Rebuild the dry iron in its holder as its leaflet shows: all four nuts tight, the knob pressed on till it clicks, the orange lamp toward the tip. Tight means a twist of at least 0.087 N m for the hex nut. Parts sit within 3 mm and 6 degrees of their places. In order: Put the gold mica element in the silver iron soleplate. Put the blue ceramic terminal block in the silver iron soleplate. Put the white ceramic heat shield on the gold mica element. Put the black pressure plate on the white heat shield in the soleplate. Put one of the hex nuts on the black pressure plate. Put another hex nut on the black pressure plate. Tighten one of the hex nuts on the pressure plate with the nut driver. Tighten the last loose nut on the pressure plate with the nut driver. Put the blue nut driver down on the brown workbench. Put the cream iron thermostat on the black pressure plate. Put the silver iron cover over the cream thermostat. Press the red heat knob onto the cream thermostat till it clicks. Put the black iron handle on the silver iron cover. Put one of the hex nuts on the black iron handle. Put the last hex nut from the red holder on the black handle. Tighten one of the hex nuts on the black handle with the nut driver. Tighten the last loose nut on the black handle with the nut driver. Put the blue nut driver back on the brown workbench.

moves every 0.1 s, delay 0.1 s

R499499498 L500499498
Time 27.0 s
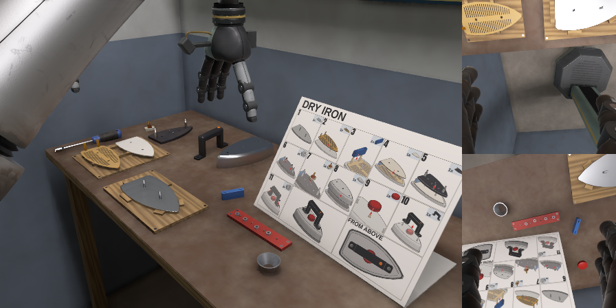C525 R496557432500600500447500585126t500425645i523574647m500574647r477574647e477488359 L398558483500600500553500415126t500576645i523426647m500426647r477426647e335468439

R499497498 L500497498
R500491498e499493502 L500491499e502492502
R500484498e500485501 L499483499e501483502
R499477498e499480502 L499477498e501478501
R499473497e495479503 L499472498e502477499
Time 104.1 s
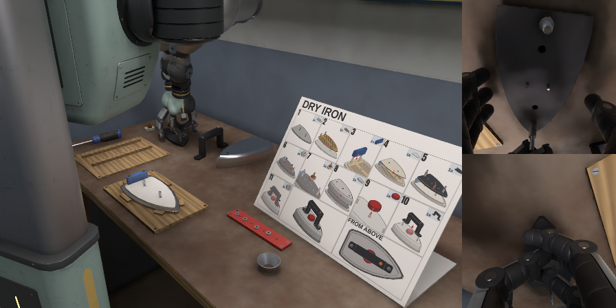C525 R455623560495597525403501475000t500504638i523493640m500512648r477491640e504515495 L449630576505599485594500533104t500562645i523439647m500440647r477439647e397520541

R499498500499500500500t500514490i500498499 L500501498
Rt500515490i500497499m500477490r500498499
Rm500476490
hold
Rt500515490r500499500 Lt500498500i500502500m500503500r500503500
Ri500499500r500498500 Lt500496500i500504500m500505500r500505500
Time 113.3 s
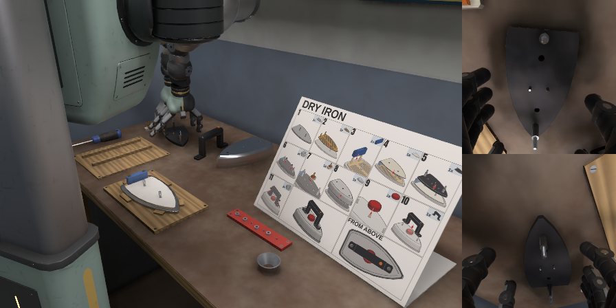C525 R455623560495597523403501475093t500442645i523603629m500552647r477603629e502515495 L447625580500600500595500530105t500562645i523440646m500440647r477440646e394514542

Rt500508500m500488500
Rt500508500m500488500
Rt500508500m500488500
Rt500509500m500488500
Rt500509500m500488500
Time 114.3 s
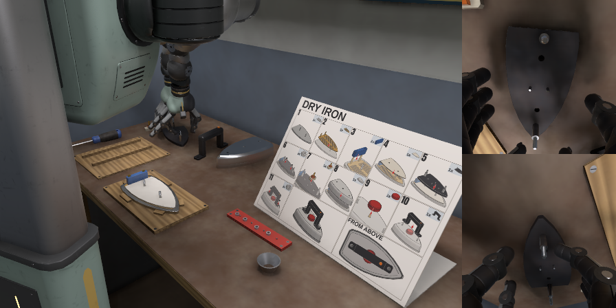C525 R455623560495597523403501475041t500464646i523603629m500523647r477603629e502515495 L447625580500600500595500530105t500562645i523440646m500440647r477440646e394514542

Rt500502499m500497499
Rt500510497i500497502m500484495r500498501
Rt500502500i500499500m500500501r500500499
Rt500504500i500501499m500504501r500501499
Rt500501501
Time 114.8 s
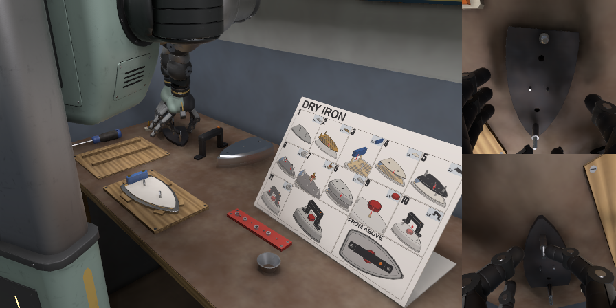C525 R455623560495597523403501475024t500474644i523601630m500516645r477601630e502515495 L447625580500600500595500530105t500562645i523440646m500440647r477440646e394514542

Rt500502500
Rt500502500m500501500
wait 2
R500500498504499501500
R499501498508498503500
R499503498509497504500 L501498498
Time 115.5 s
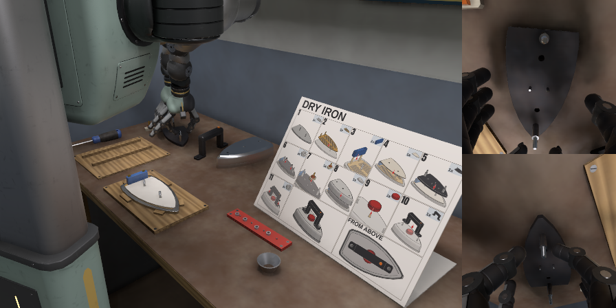C525 R455623560494597525403501474028t500476645i523603629m500522646r477603629e503515495 L447625580500600500595500530105t500562645i523440646m500440647r477440646e394514542

R500504498509497504500
R499506500506498502500
R498508502503499501500
R498509503
R499508503
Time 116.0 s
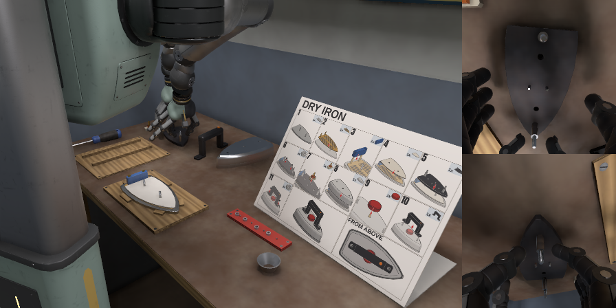C525 R454626561488592537405500470028t500476645i523603629m500522646r477603629e509518493 L448625580500600500595500530105t500562645i523440646m500440647r477440646e394514542

R500504501
hold
R500499498
hold
hold
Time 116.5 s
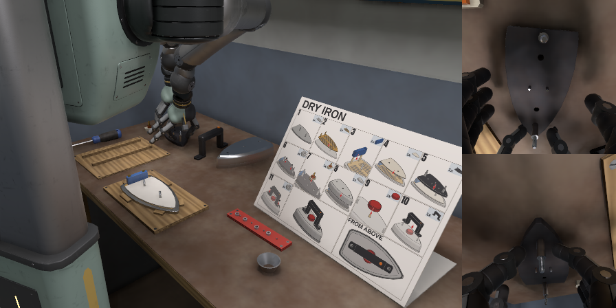C525 R454629562488592537405500470028t500476645i523603629m500522646r477603629e509520493 L448625580500600500595500530105t500562645i523440646m500440647r477440646e394514542

R499499499
R498499498m500499500
Rt500504500m500495500
hold
Rt500504500m500495500
Rt500504500m500495500
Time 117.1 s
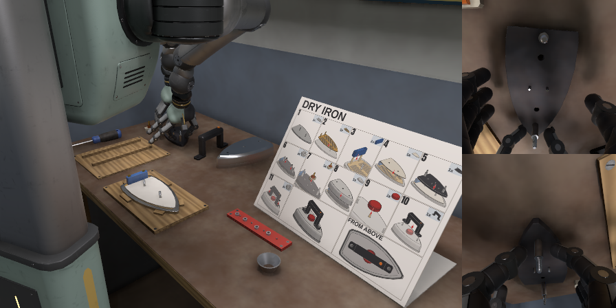C525 R453629562488592537405500470022t500478644i523603629m500519647r477603629e508520493 L448625580500600500595500530105t500562645i523440646m500440647r477440646e394514542

Rt500504500m500495500
Rt500504500m500495500
Rt500504500m500495500
Rt500504500m500495500
Rt500504501m500495500
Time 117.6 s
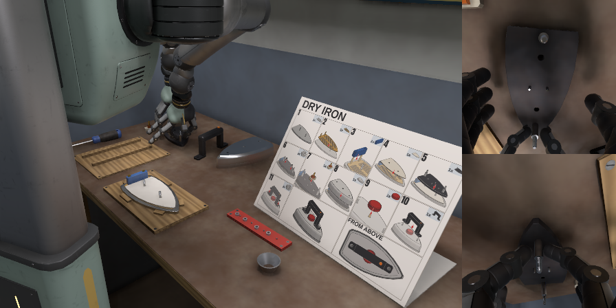C525 R453629562488592537405500470011t500484644i523603629m500512647r477603629e508520493 L448625580500600500595500530105t500562645i523440646m500440647r477440646e394514542

Rt500504501m500500499
Rt500501499i500499501m500495498r500499501
Rt500507497i500496504m500486494r500496504
Rt500512494i500494505m500477489r500494505
Rt500514493i500494505m500476487r500494505
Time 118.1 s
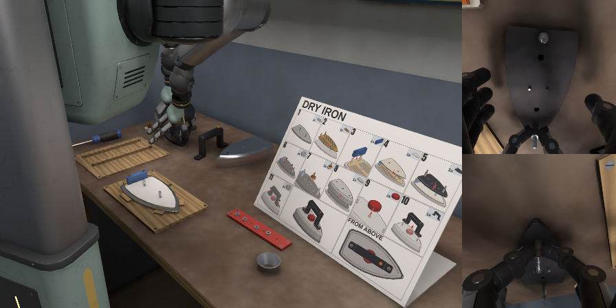C525 R453629562488592537405500470005t500487645i523601630m500510646r477601630e508520493 L448625580500600500595500530105t500562645i523440646m500440647r477440646e394514542

Rt500515493i500494505m500476488r500494505
Ri500494505r500494505
Ri500494505r500494505
Ri500494504r500494504
hold
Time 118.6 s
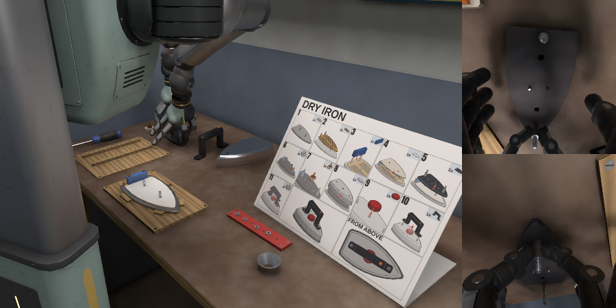C525 R453629562488592537405500470004t500487644i523592638m500509646r477592638e508520493 L448625580500600500595500530105t500562645i523440646m500440647r477440646e394514542

Ri500497502m500477488r500497502
R501497500499500499500i500496503r500496503 L500501499498500500500t500499500r500501500
R500495500497500499500 L500504499495500499500t500493501i500504501m500504501r500504501
R499492501496500499500i500498501r500498501 L500506499492500497500t500499500i500502500m500501500r500502500
R498489502495500498500i500502499r500502499 L499507499490500496500t500496500i500503500m500502500r500503500
R498488502494500498500 L499508499492500497500t500488501i500507501m500506501r500507501
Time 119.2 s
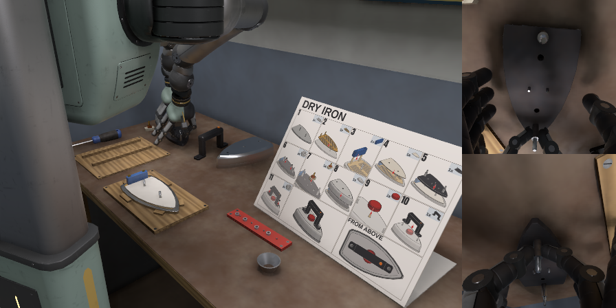C525 R453628562489594533405500470004t500487644i523586642m500509646r477586642e506519493 L448627580502600492595500530100t500559645i523442647m500442647r477443647e396517541

R498488502494500498500 L499510498t500499500i500501500m500501500r500501500
R499490501495500498500 L500507498t500503500i500498500m500499500r500497500
R499491500496500498500 L500503497t500506499
R500493500e488496503 Lm500498499e505504499
hold
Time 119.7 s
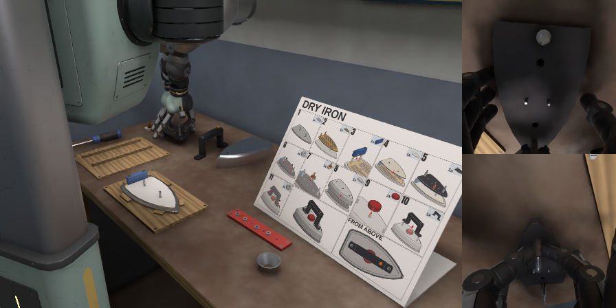C525 R453623563493597523405500470004t500487644i523587641m500509646r477587641e499516496 L448631580504599485595500530098t500558646i523443647m500443647r477443647e400522540

R500497499500500500500
R500498498
Lt500495500i500503500m500504500r500503500
Lt500493500i500504500m500506500r500504500
Lt500494500r500504500
Lt500497500i500504500m500506500r500505500
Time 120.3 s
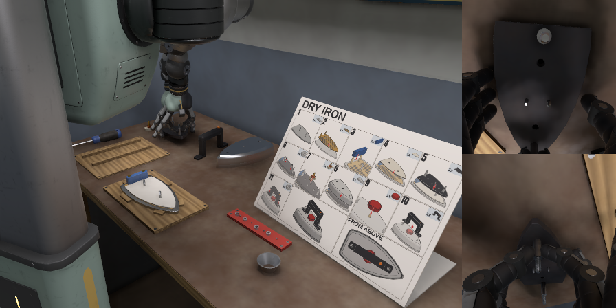C525 R452623564493597522405500470004t500487644i523588641m500509646r477588641e498515496 L448631580504599485595500530094t500556645i523444647m500445646r477444647e399522540

Li500504500m500506500r500505500
Li500504500m500506500r500505500
Lt500498500i500504500m500501500r500505500
Lt500497500i500499500r500505500
Lt500496500i500499500r500505500
Lt500496500r500505500
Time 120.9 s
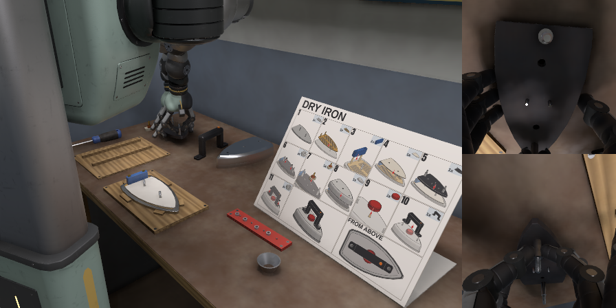C525 R452623563493597522405500470004t500487644i523588641m500509646r477588641e498515496 L448631580504599485595500530085t500552645i523447647m500450646r477453647e399522540

Lr500505500
Lt500501500r500500499
Lt500489500i500506500m500508500r500506500
Lt500476498i500513500m500514500r500513499
Lt500466494i500519499m500520499r500519498
Li500518500
Lt500466493i500520499m500521499r500520498
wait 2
R500499499t500508497i500501500m500488495r500501500
Rt500499500m500499500
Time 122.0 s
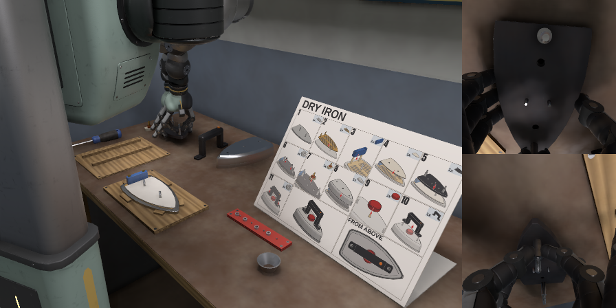C525 R452623564493597522405500470004t500487644i523588641m500509646r477588641e498515496 L448631580504599485595500530079t500548645i523449646m500451646r477455646e399522540

Rm500501500
R501498498
Rt500500499i500498501m500500499r500499501
Rt500499499m500501499r500498502
Rt500495500i500499501m500505500r500500501
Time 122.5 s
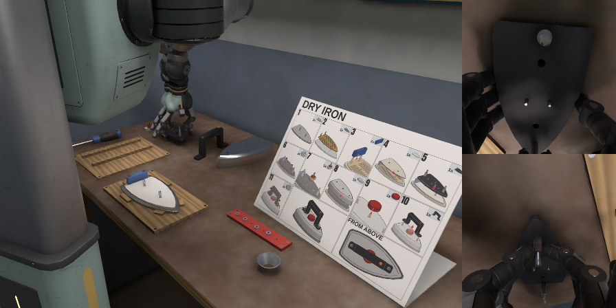C525 R452623564493597523405500470008t500485645i523587641m500511647r477588641e498515496 L448632580504599486595500530079t500548645i523449646m500451646r477456647e400522540

Rt500490500i500508495m500511499r500508494
Rt500488501i500512492m500513500r500508494
Rt500490500i500511492m500511500r500512491
Rt500494500i500508494r500511491
Rt500498500i500507494r500509493
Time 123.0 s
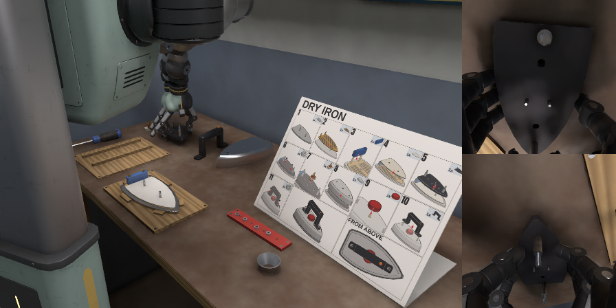C525 R452623564493597523405500470033t500474645i523597634m500524646r477594636e498515496 L448631580504599486595500530079t500548645i523449646m500451646r477456647e399522540

Rr500504497
Rr500504496
Rr500504496
Rr500503497
R500494497
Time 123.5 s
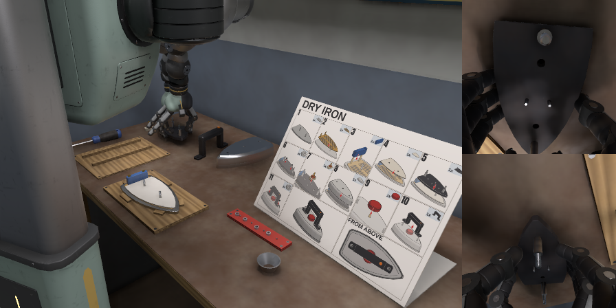C525 R452623564493597523405500470036t500472645i523602630m500526646r477601630e498515496 L448631580504599486595500530079t500548645i523449646m500451646r477456647e399522540

R501485495
R503474491
R507464486
R512464477499498499500
R518472467497495498500e527474489
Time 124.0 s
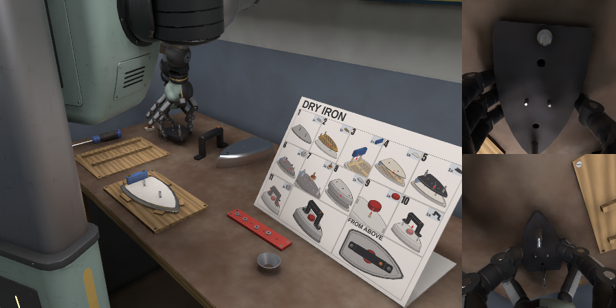C525 R454611559493597523405500470036t500472645i523602630m500526646r477602629e504508494 L448631580504599486595500530079t500548645i523449646m500451646r477456647e399522540

R522479461496492498500e528476487 L500493498
R525483459496492497500 L500486498
R525484458496492497500 L500478498502500501500
R525485457496492498500 L500471498505500502500
R525486457496493498500 L499465495508500502500
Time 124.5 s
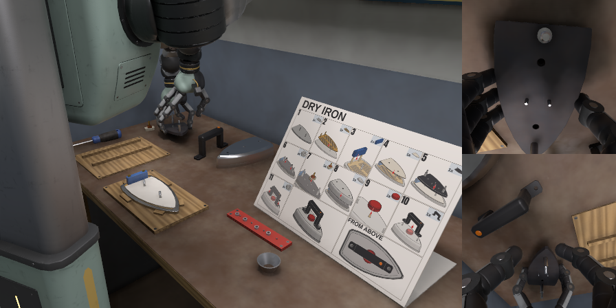C525 R466600538495599516410502457036t500472645i523602630m500526646r477602629e520495486 L448626580503599488595501530079t500548645i523449646m500451646r477456646e398519541

R525486457496493497500 L495463491510500503500
R524485457496492497500e522483479 L491471486508496503500
R523485457495492498500e521483478 L488483483504489502500
R523486458495493498500 L484493480501484501500e476502504
R523486457495493498500 L481496476500482500500e472504503
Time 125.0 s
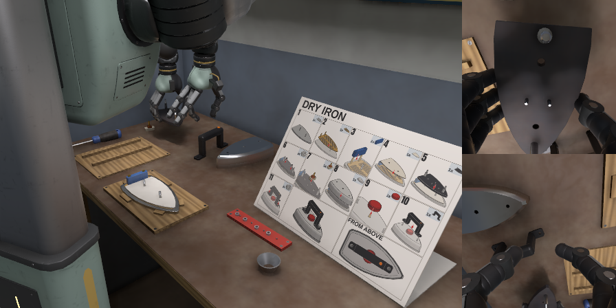C525 R479593515497600508417502444036t500472645i523602630m500526646r477602629e534486474 L444613574500600501591500541079t500548645i523449646m500451646r477456646e386507544

R522486458496493498500 L477497472499482500500
R521487459496493498500 L477495470499482500500
R517490465496494498500 L477497469500482500500
R512493475497496499500 L478498470500482500500
R507495486498498499500e504495493 L478498472499482500500
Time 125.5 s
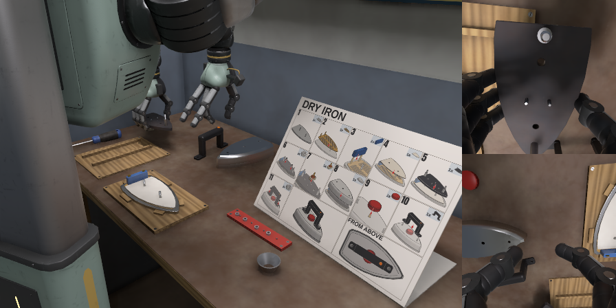C525 R490586494500600502425501434036t500472645i523602630m500526646r477602629e545481459 L431614559500600500572500569079t500548645i523449646m500451646r477456646e368509545

L478497472499482500500
L478497471500483500500
L479498472500484500500
L483496477500486501500
L489496483500490501500
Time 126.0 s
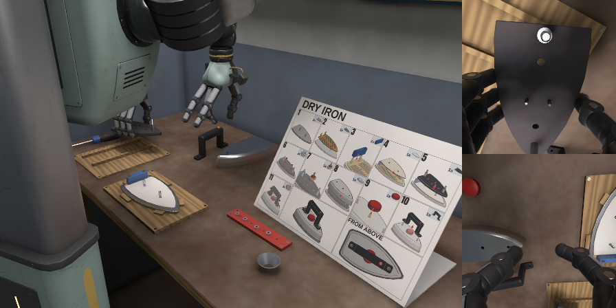C525 R491586492500600500425500433036t500472645i523602630m500526646r477602629e546479457 L419614545500600500546500589079t500548645i523449646m500451646r477456646e354511543

L494496490500494500500
hold
hold
L500497498
hold
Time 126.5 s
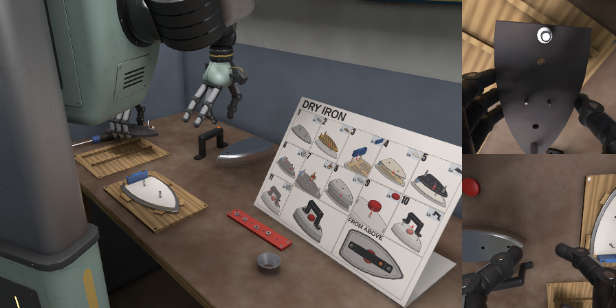C525 R491586492500600500425500433036t500472645i523602630m500526646r477602629e546479457 L417614542500600500539500592079t500548645i523449646m500451646r477456646e351511542

B497499497
L500496499 B489498488
B476496476
B464494463
B454492453
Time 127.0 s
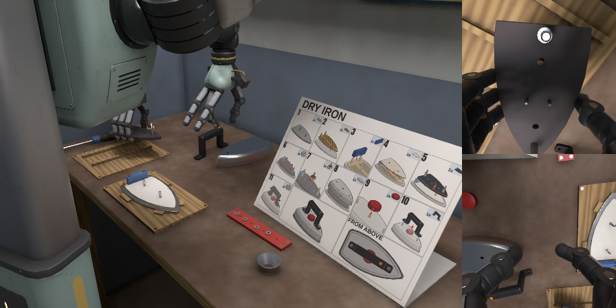C525 R493586483500600499422500437036t500472645i523602630m500526646r477602629e546479447 L422615536500600499544501590079t500548645i523449646m500451646r477456646e354511540

B446491444
B440490439
B438490436
B439491437
B441492439
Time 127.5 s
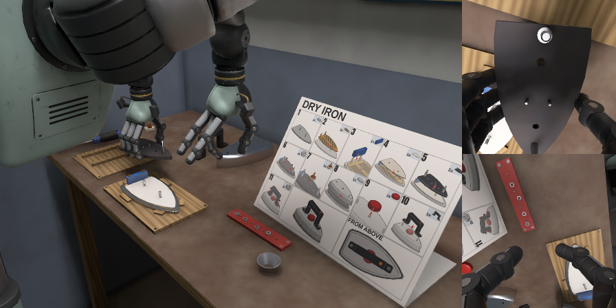C525 R496586433500600500410500456036t500472645i523602630m500526646r477602629e541479391 L438614500500600500563500578079t500548645i523449646m500451646r477456646e372511522

B447492445
B455493453
B466494464
B477496475
B490498489
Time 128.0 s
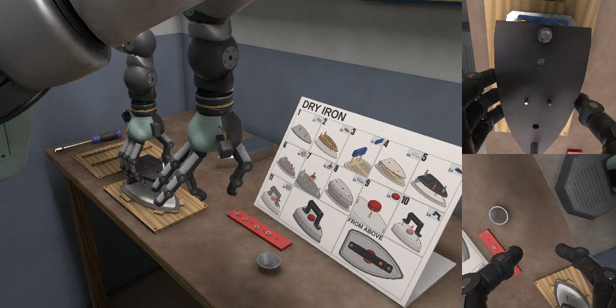C525 R490586395500600501404500473036t500472645i523602630m500526646r477602629e525480342 L445613472500600500575500566079t500548645i523449646m500451646r477456646e386512503

R500500502
hold
hold
L498495497500500500500
hold
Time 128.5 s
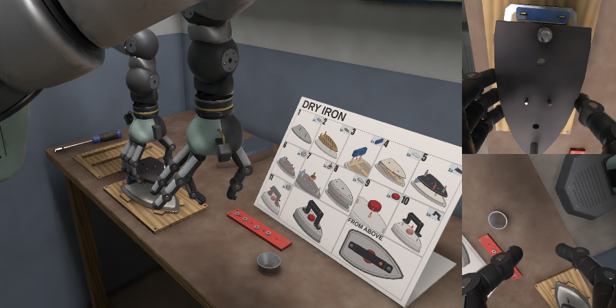C525 R490586394500600500403500474036t500472645i523602630m500526646r477602629e523480337 L446614471500600500576500565079t500548645i523449646m500451646r477456646e387512501

hold
hold
L500497500
hold
R499499498
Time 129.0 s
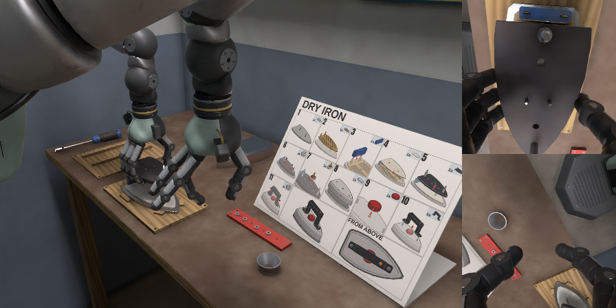C525 R490586394500600500403500474036t500472645i523602630m500526646r477602629e523479337 L445614471500600500576500565079t500548645i523449646m500451646r477456647e386512501

R504500492 L498500499
R510501484 L497506500501500500500
R519502474 L498508500
R527503466 L500507499501499499500
R530504460500501500500e502510449 L500502499
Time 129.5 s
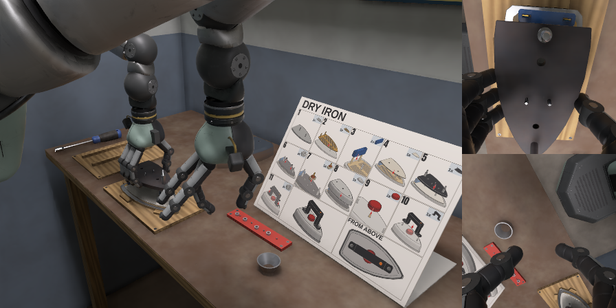C525 R496587386500600500404500474036t500472645i523602630m500526646r477602629e524481329 L445618472500600500576500565079t500548645i523449646m500451646r477456646e387513501

R531505458e498511448 L499498499
R529504461
R527503464
R521502472
R514501481
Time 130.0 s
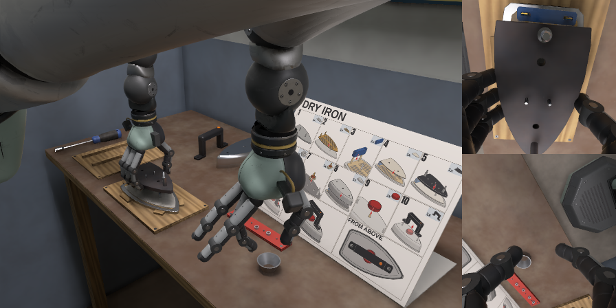C525 R511589365500600501403500475036t500472645i523602630m500526646r477602629e523488300 L445619471501600501575499566079t500548645i523449646m500451646r477456646e386514501

R507500491 L499497500
R501500497
hold
hold
R499499499
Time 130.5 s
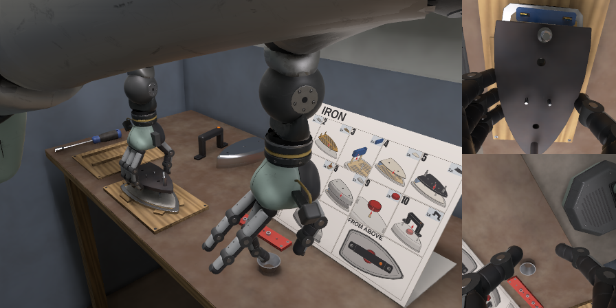C525 R514590362500600500403500475036t500472645i523602630m500526646r477602629e521491293 L445619472501600501575499566079t500548645i523449646m500451646r477456646e386514501

hold
L499498499
L500503499500501501500
L500506499500501502500
L501505499
L500502500
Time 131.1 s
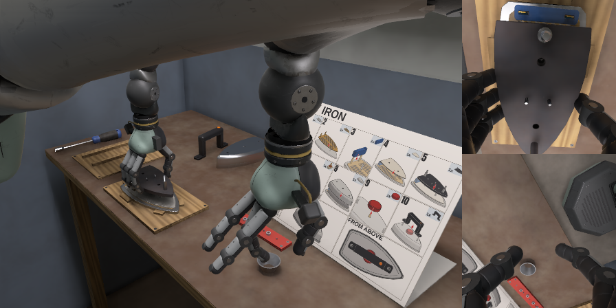C525 R514590361500600500403500475036t500472645i523602630m500526646r477602629e521491293 L445622471499600501576501565079t500548645i523449646m500451646r477456647e388516501

L499499500
hold
hold
hold
L499498499501499500500
L499499499
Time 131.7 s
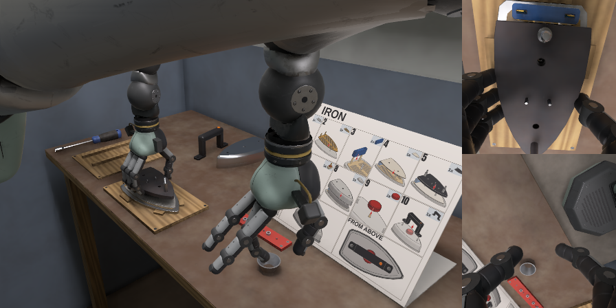C525 R514590361500600500403500475036t500472645i523602630m500526646r477602629e521491293 L445623472499600501576500565079t500548645i523449646m500451646r477456646e389516501

L498499499
L499499499
L499500499
L499499499
L499498499
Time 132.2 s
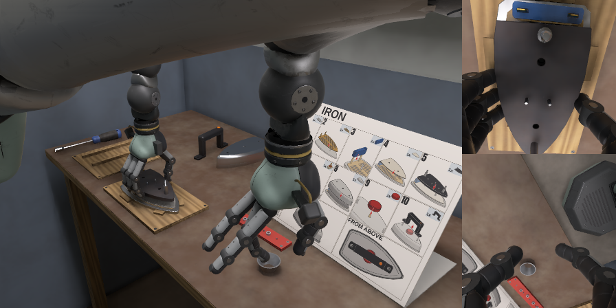C525 R514590361500600500403500475036t500472645i523602630m500526646r477602629e521491293 L445624471499600502575500566079t500548645i523449646m500451646r477456646e389517500

hold
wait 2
L499500500
L500503500
L499504499
L499503499
